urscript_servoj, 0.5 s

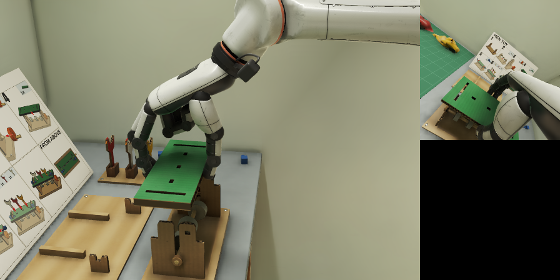R joints 9 -13 104 -3 61 -38, 562 -19 173, 3 0 -100, 99 13 3, 83, tips 22 14 177, 33 118 178, 9 118 178, -14 61 79, -31 59 72. Torso joints 257. Base. Camera 301 630 534, 27 -87 -41, -96 -29 -1
servoj([0.1605, -0.2277, 1.8228, -0.0510, 1.0567, -0.6625])
rq_move(101)
set_thumb([0.022, 0.014, 0.177])
set_index([0.033, 0.118, 0.178])
set_middle([0.009, 0.118, 0.178])
set_ring([-0.014, 0.061, 0.079])
set_little([-0.031, 0.059, 0.072])
set_torso([0.257])
set_base([0.000, 0.000, 0.0000])

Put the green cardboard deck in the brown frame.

servoj([0.1693, -0.2673, 1.9032, -0.0302, 1.0229, -0.6742])
rq_move(128)
set_thumb([0.023, 0.034, 0.175])
set_index([0.033, 0.107, 0.178])
set_middle([0.009, 0.108, 0.177])
set_ring([-0.014, 0.062, 0.079])
set_little([-0.030, 0.059, 0.073])
